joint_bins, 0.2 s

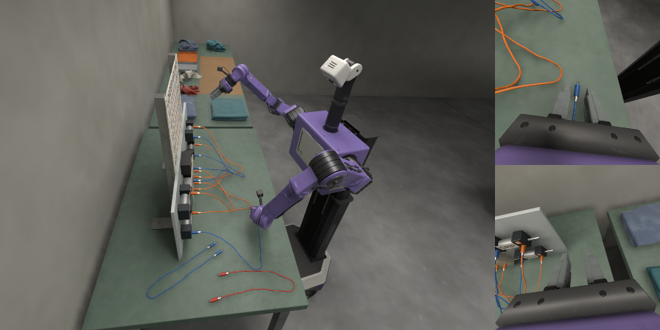R joints 151 113 69 110 42 101 -23, 443 -592 303, 72 -15 -67, -20 -98 0, 28. L joints 131 15 11 114 -156 52 -159, 383 84 36, -27 -69 -67, -93 36 0, 28. Torso joints 743. Base. Camera 771 780 954, -31 -71 -64, -94 33 8

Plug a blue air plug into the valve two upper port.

128 128 128 128 128 128 128 77 121 128 130 126 131 123 126 77 128 128 128 128
